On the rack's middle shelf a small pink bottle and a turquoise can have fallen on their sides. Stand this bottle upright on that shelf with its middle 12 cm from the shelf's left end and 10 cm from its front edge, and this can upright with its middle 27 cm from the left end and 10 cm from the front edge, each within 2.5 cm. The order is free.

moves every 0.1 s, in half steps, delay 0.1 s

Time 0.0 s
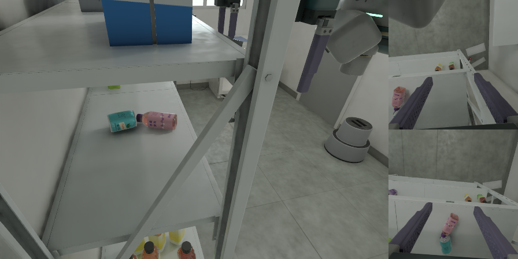C535 R525547436500600500525500403080e562509471 L546544351500600500525500403080e569495301

hold
R500502500 L500502500
R500510500e500510500 L500510500e500510500
R500520500e500520500 L500520500e500520500
R500528500e500530500 L500528500e500530500
R500536500e500536500 L500536500e500536500
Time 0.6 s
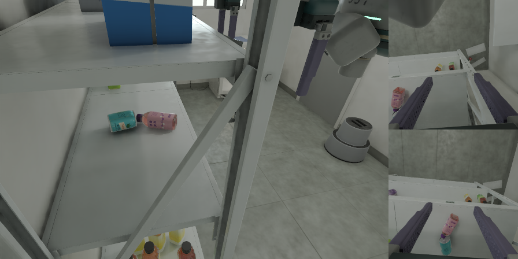C535 R525550436500600500525500403080e562512472 L546546351500600500525500403080e569497301

R500546500e501542502 L500546500e500544500
R500554500e503546500 L500552500e500548500
R500546500e501540502 L500546500e500542500
R500542500e500540500 L500542500e500540500
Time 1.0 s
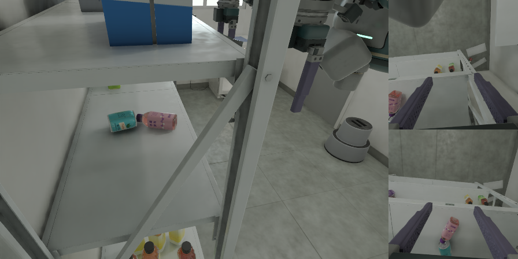C535 R525559436500600500525500403080e562520472 L546555351500600500525500403080e569506301

R500540500e500540500 L500540500e500542500
R500540500e500540500 L500540500e500540500
R500538500e500540500 L500540500e500540500
R500538500e500540500 L500538500e500538500
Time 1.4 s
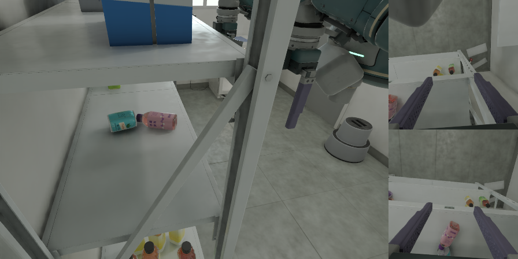C535 R525568436500600500525500403080e562529472 L546564351500600500525500403080e569515301

R500538500e500540500 L500538500e500538500
R500538500e500538500 L500538500e500538500
R500538500e500538500 L500538500e500538500
R500538500e500538500 L500538500e500538500
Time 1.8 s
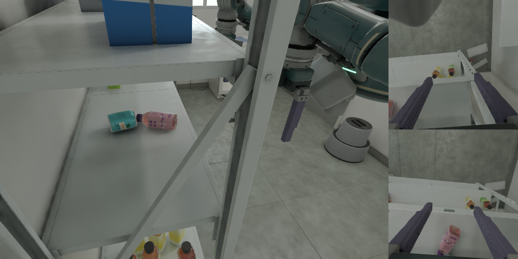C535 R525576436500600500525500403080e562537472 L546573351500600500525500403080e569523301

R500538500e500538500 L500538500e500538500
R500538500e500538500 L500536500e500538500
R500540500e500540500 L500540500e500540500
R500538500e500540500 L500540500e500540500
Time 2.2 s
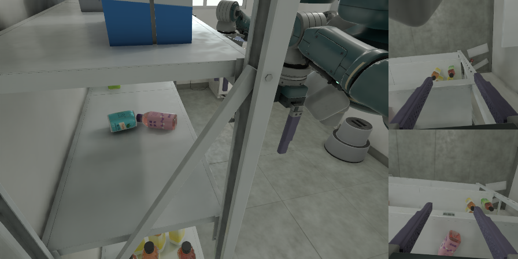C535 R525585436500600500525500403080e562545472 L546581351500600500525500403080e569532301

R500540500e500540500 L500540500e500540500
R500540500e500540500 L500540500e500540500
R500540500e500540500 L500540500e500540500
R500536500e500538500 L500536500e500538500
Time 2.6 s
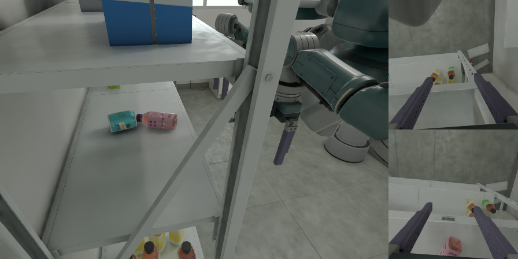C535 R525593436500600500525500403080e562554472 L546590351500600500525500403080e569540301

R500536500e500536500 L500536500e500536500
R500536500e500536500 L500536500e500536500
R500536500e500536500 L500536500e500536500
R500534500e500536500 L500534500e500534500
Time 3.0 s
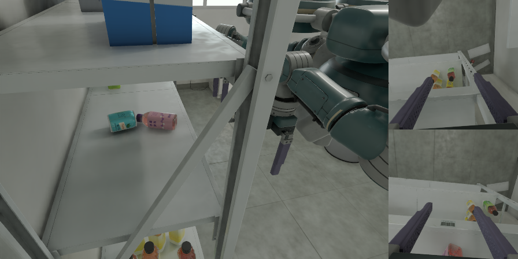C535 R525601436500600500525500403080e562562472 L546597351500600500525500403080e569548301

R500532500e500536500 L500532500e500534500
R500528500e497534500 L500526500e500532500
R500516500e496524498 L500516500e500522500
L500508500
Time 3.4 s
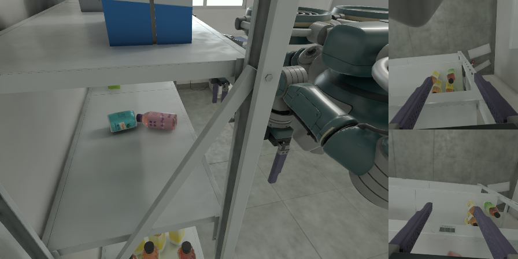C535 R525608436500600500525500403080e562569472 L546604351500600500525500403080e569555301

R500502500
hold
hold
hold
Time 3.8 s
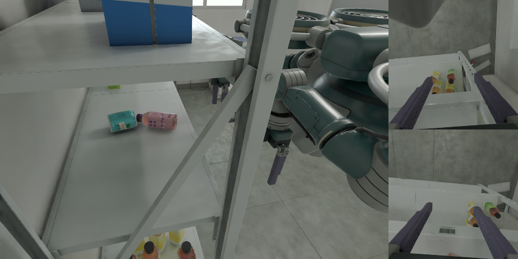C535 R525609436500600500525500403080e562571471 L546605351500600500525500403080e569557301

R500498500487514499500e517484517 L524506465506498488500e523494459
R501492502473526497500 L546510430514498478500e547504425
R501486502465534496500 L556506413516498474500e563512413
R498482497463538497500 L557498415514498475500e564512427
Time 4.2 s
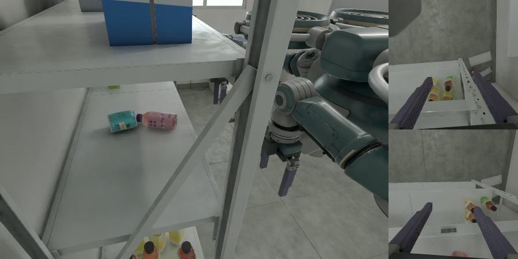C535 R525607436501599488512488402080e565568475 L552606342510599506526504403080e574557293

R493480493462540495500e544466527 L555494422512498479500
R489480491462540495500 L546492433508498484500
R485480489462540495500 L526496461503498490500
R483480487462542495500
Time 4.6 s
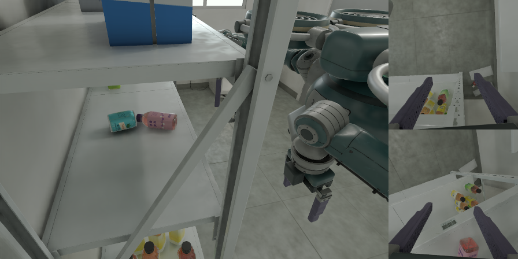C535 R524603435496592461483461409080e574561480 L562605327522596515528508404080e587558280

R481480487464542494500
R478482486464542494500
R477484485462542495500
R474486484463544497500
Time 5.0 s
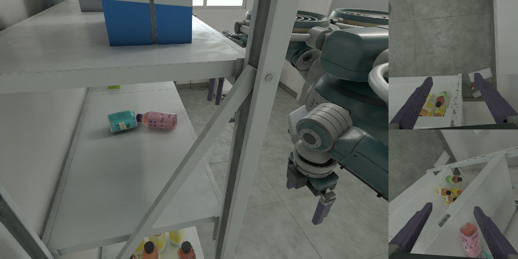C535 R519599432485579440456441433080e582555482 L563605326523596514529508404080e588559279

R472488485465544496500
R472488485465544496500
R471490487465544496500
R469492488465544496500
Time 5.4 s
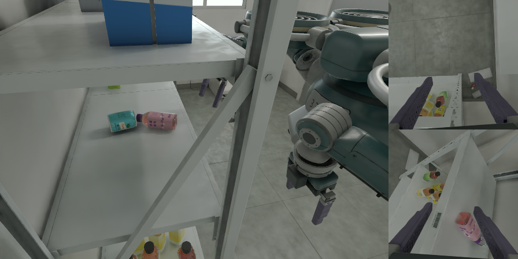C535 R514597429465562430437429468080e587550483 L563605326523596514528507404080e588559279

R467492489467546494500
R467494489467546494500
R466496490467546494500
R463496490468546493500
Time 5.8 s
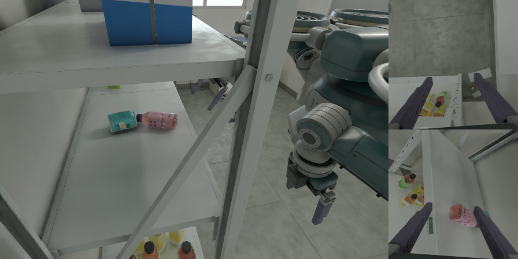C535 R507596426444546431430429509080e590549483 L563605326523596514528507404080e588559279

R461498491469548490500
R460500492469548490500
R457500491469550490500
R454500494469550488500
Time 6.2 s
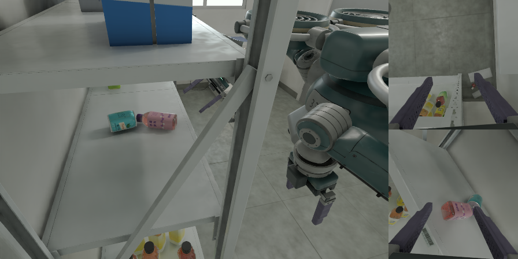C535 R498595424425536445436441549080e589552484 L563605326523596514528507404080e588559279

R452502495470550485500
R450504499470550485500
R453506499473548483500
R451506500473548480500
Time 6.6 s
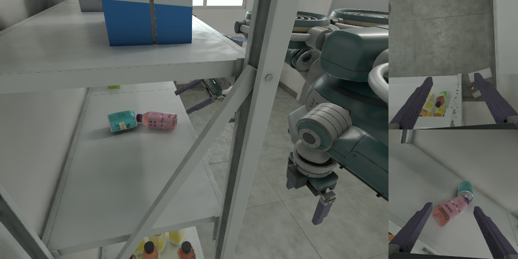C535 R488596423413535467454462580080e580559482 L563605326523596514528507404080e588559279

R451506500475546476500
R451506500476546473500
R454508498478544469500
R459508497480540468500
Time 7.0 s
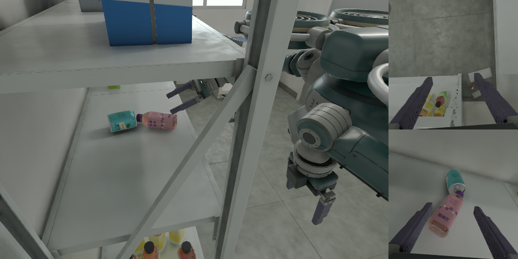C535 R478598423413548489479485597080e566572474 L563605326523596514528507404080e588559279

R462510498481538467500e433508434
R464512498486536466500
R469516498487532465500
R477516495488526469500
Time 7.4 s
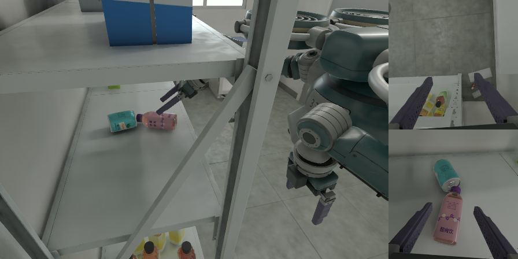C535 R470600422427568504505500600080e552575460 L563605326523596514528507404080e588559279

R488510497492514481500
hold
hold
hold
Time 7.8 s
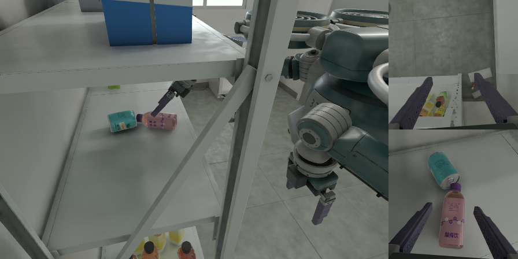C535 R468602421436577506514504599080e546573452 L563605326523596514528507404080e588559279

R482522503498502487500
R468544503497504472500
R466550500496502471500
R474544501497500475500
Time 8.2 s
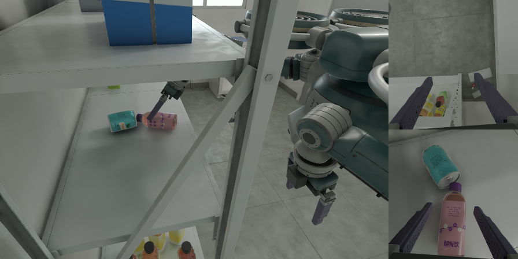C535 R463608422447584506516503599080e543572446 L563605326523596514528507404080e588559279

R484542502497500478500
R492538499497500482500
R497524500499500491500
hold
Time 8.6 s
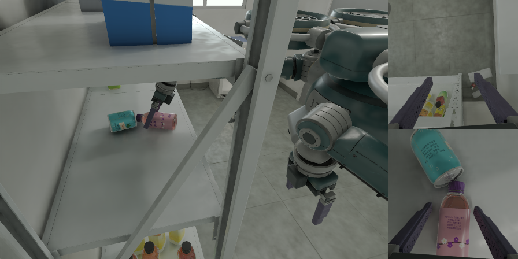C535 R461616422460592503516504599080e539567431 L563605326523596514528507404080e588559279

L500500500
R500500500500500500460
R500500500500500500460
R500500500500500500460
R500500500500500500460
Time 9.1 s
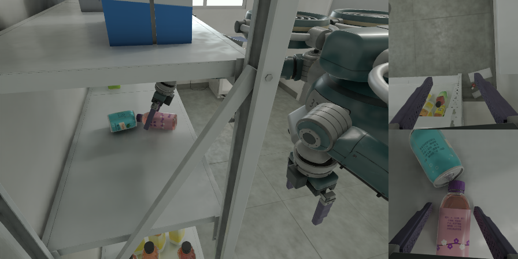C535 R461617422460592503516504599077e538566430 L563605326523596514528507404080e588559279

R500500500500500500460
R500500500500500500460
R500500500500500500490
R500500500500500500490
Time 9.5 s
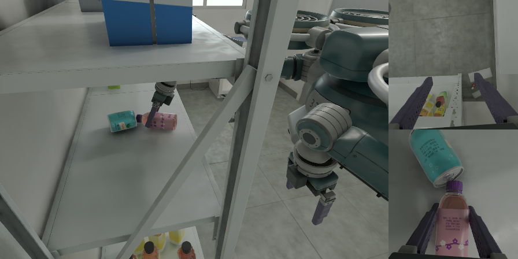C535 R461617422460592503516503599052e538566430 L563605326523596514528507404080e588559279

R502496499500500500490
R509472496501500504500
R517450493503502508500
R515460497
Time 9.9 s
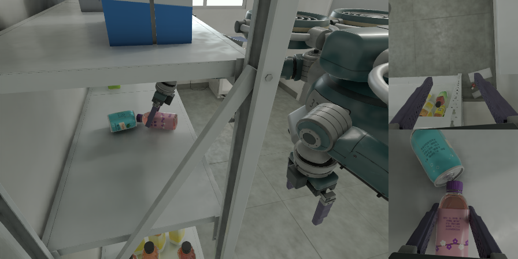C535 R461615422459591504516503599052e539567433 L563605326523596514528507404080e588559279

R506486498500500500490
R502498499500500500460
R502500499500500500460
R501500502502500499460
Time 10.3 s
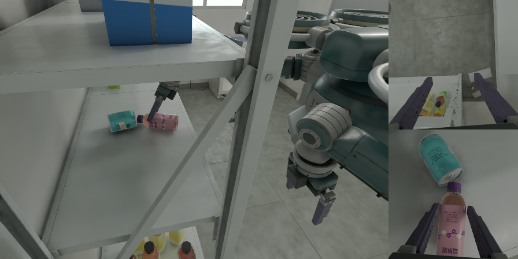C535 R463609421457590505517503599053e540567437 L563605326523596514528507404080e588559279

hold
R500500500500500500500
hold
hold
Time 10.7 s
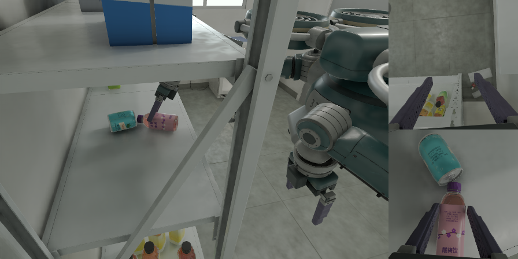C535 R463609421457590505517502599053e540567436 L563605326523596514528507404080e588559279

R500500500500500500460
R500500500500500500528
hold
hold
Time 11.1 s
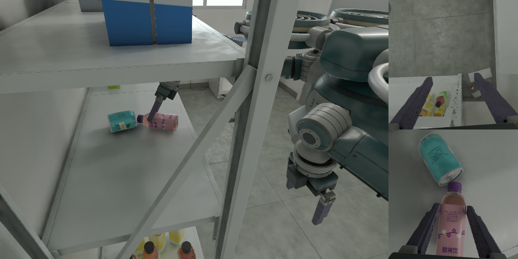C535 R463609421457590505517502599051e540567437 L563605326523596514528507404080e588559279

hold
hold
hold
hold
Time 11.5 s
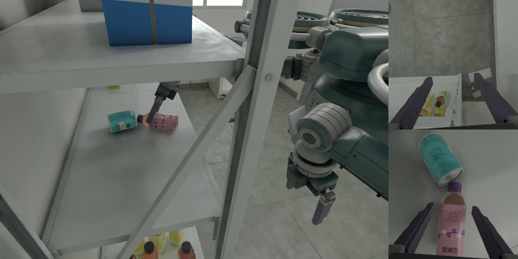C535 R463609421457590505517502599076e540567437 L563605326523596514528507404080e588559279

hold
R497510500500500497500
R492528499498498494500
R490538497498498494500
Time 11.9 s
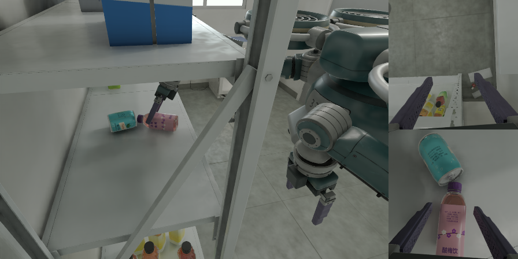C535 R463610421458591505517502599079e539567436 L563605326523596514528507404080e588559279

R495534496498498494500
R499524498
R497510500502500499500
R498504501
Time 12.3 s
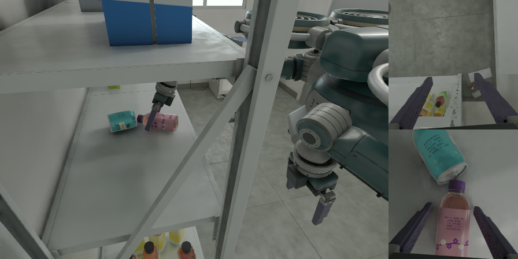C535 R462617420462592503515503599079e539567430 L563605326523596514528507404080e588559279

R500500500500500500500
R500500500500500500460
R500500500500500500460
R500500500500500500460
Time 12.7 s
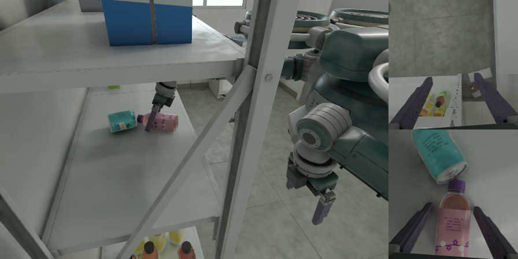C535 R462618421462592504516502599079e538566429 L563605326523596514528507404080e588559279

hold
hold
R500500500500500500460
R500500500500500500460
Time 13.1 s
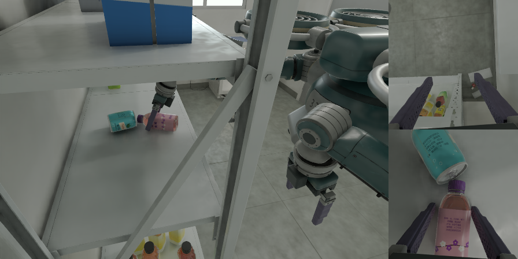C535 R462618421462592504516502599063e538567429 L563605326523596514528507404080e588559279

R500500500500500500460
R499500498500500500490
R499500498500500500490
R505484497500500503490
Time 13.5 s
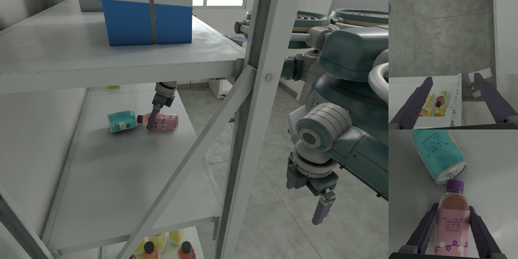C535 R462618421462592504516502599052e538566429 L563605326523596514528507404080e588559279

R513458493502502506500
R517452496502502506500
R509470499
hold
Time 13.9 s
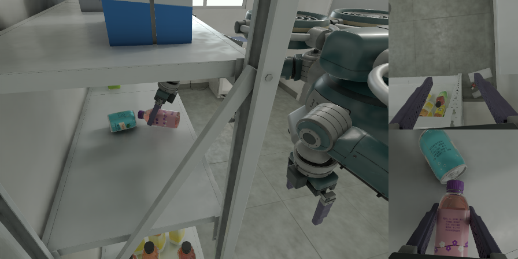C535 R464611419459591505516501599052e539568435 L563605326523596514528507404080e588559279

hold
hold
hold
hold
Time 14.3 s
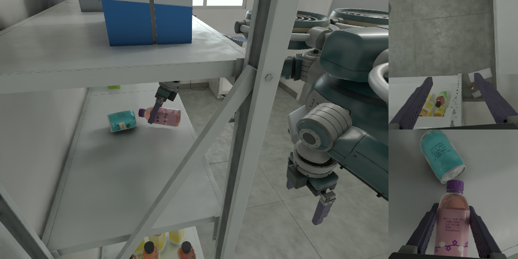C535 R464610420459591505516502599052e539567435 L563605326523596514528507404080e588559279

R499480464506500515500
R498462428509500530500
R501462416510498535500
R501466418507498537500
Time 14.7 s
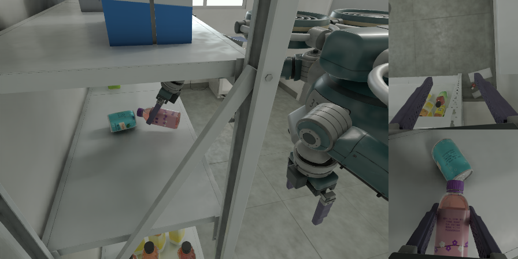C535 R464607412449586509516500599052e540569435 L563605326523596514528507404080e588559279

R504472423505498538500
R506474427505496538500
R508478433504496537500
R511478433502494538500
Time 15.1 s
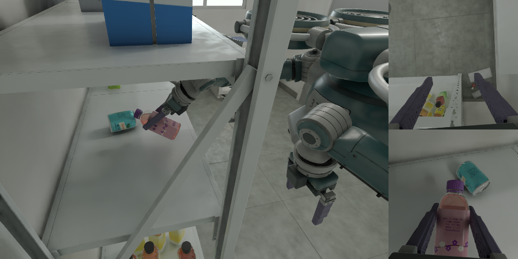C535 R464601396427567512515499599052e540574432 L563605326523596514528507404080e588559279

R515478435502494538500
R516478437502494538500
R520478439502494538500
R523480442502492538500
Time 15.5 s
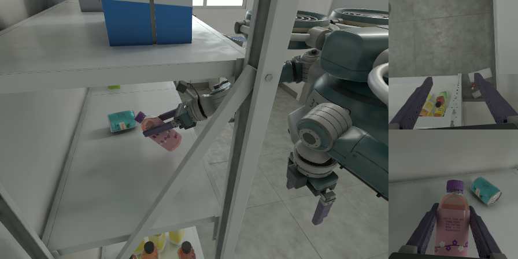C535 R467596382411544510511501599052e541578427 L563605326523596514528507404080e588559279

R526482444501492539500
R528482446501490539500
R530482446500490537500
R531484451500490537500
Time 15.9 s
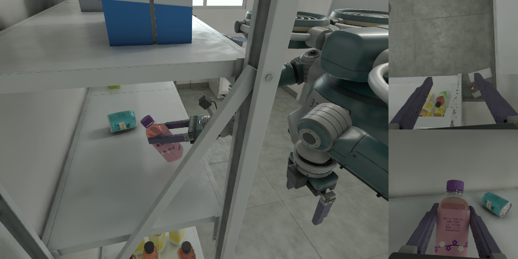C535 R473592370402517504505502600052e543583422 L563605326523596514528507404080e588559279

R533490454500490537500
R536494454500488537500
R539492455501486536500
R539490458501486536500
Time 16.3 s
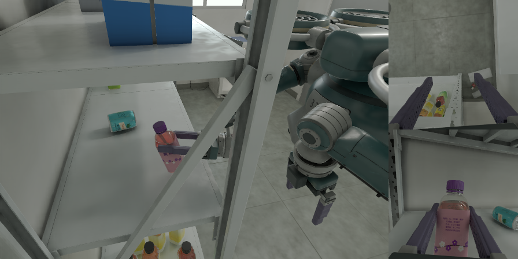C535 R480590359401489496496503600052e545588416 L563605326523596514528507404080e588559279

R536502464500488534500
R532516470498490528500
R520526483500494517500
R508528494500498507500
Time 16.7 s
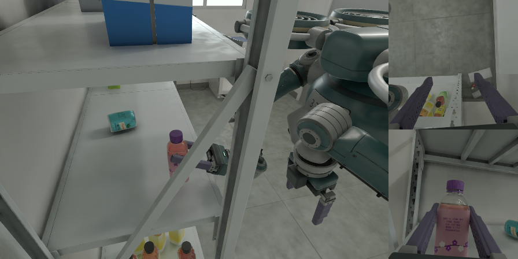C535 R488591352407465488487501599052e549593411 L563605326523596514528507404080e588559279

R500520500
hold
hold
R498500501501500502500
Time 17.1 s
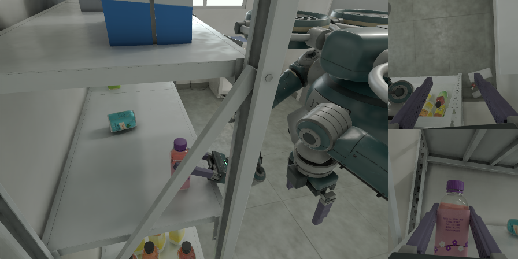C535 R489595351408462487486500599052e552595409 L563605326523596514528507404080e588559279

hold
hold
R500500500500500500528
hold
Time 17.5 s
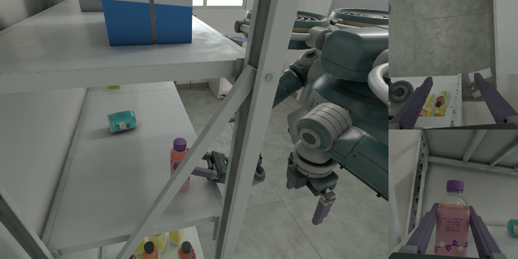C535 R489595351408462487486500599052e551595409 L563605326523596514528507404080e588559279

hold
hold
hold
hold
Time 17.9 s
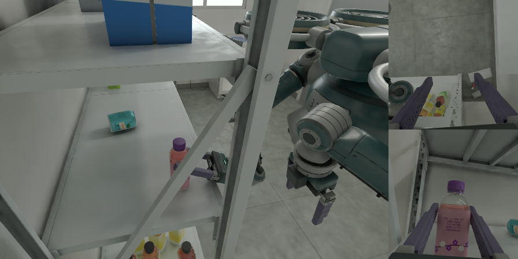C535 R489595351408462487486500599061e551595409 L563605326523596514528507404080e588559279

hold
hold
R504500502
R528496505e496498508
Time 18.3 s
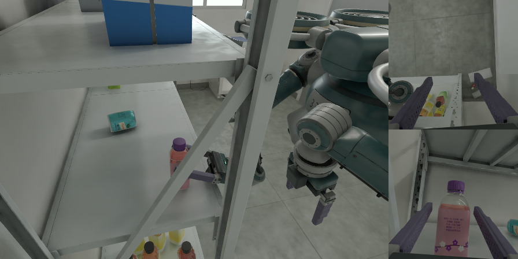C535 R489595351408462487486500599080e551595409 L563605326523596514528507404080e588559279

R555492508500500503500e498502514
R571490510e500508514
R574492511500500503500e508518514
R547496508e510516507
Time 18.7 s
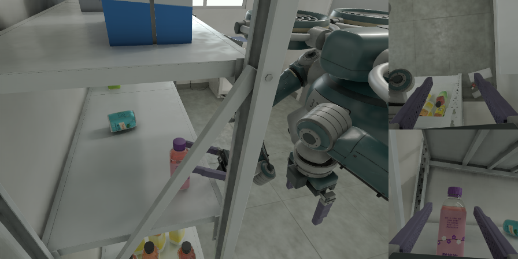C535 R499594352409461486485500599080e551595412 L563605326523596514528507404080e588559279

hold
hold
hold
R486472532502494499500
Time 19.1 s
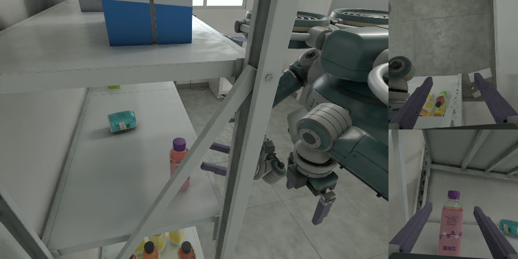C535 R505593353409460487485500599080e552597413 L563605326523596514528507404080e588559279

R469448564505490497500
R452448581510490493500
R441462579513490491500
R429480576515492490500
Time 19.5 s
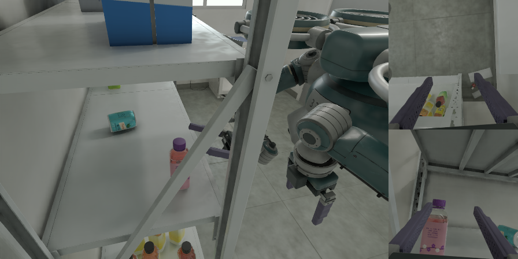C535 R499586364409464480480497598080e546591429 L563605326523596514529507404080e588559279

R420496570517496486500
R416508568519498482500e504446571
R414516566520496480500e509448560
R411522568520496480500e513456552
